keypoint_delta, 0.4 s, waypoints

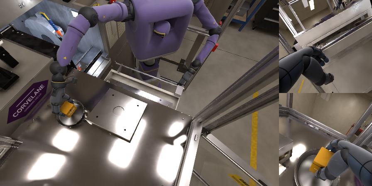R -349 664 264, 21 95 -25, -43 -14 -89, 54, tips 17 6 106, 26 76 106, 7 76 106. L 376 966 626, -40 88 -24, 40 41 82, 36, tips 17 -15 106, 26 -66 107, 7 -66 107. Camera 2013, 3 88 48, 100 -4 0

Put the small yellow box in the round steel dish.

R500509500494499487507503513t504537491i500474494m500485498 L499500501504502503500498495t500500500i500501500m500500500
